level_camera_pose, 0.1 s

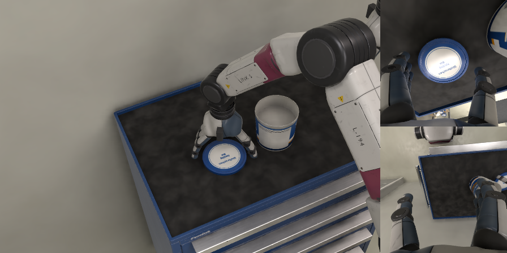R 358 737 809, 0 100 0, -92 0 -39, 126, tips 0 -75 145, 23 74 147, 0 74 147, -23 74 147. L 6 950 758, 0 100 0, 98 0 -20, 126, tips 0 76 145, 23 -74 147, 0 -74 147, -23 -74 147. Camera 982, -6 75 66, 100 9 0
R589684452500600500408500461126t500500500i500500500m500500500r500500500 L502737440500600500598500480126t500500500i500500500m500500500r500500500

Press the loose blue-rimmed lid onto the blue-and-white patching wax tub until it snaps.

L501739439500600499598500480126
